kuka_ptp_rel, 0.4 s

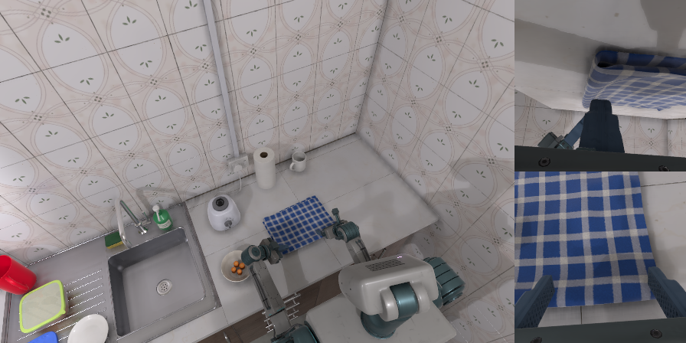R joints -3 -2 118 -1 -79 -1, 529 -229 915, 59 1 -81, 1 -100 -1, 96. L joints 10 -10 95 46 -95 105, 527 1 916, 7 -83 -56, 100 9 -1, 0. Torso joints 857. Camera -10 277 2236, 60 -20 -77, -41 -91 -8

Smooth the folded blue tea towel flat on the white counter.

R: PTP_REL {A1 -0.05, A2 -0.28, A3 0.03, A4 -0.36, A5 0.10, A6 -0.07}
L: PTP_REL {A1 -0.01, A2 0.07, A3 0.08, A4 0.10, A5 -0.04, A6 0.05}
L: GRIP(0.5)
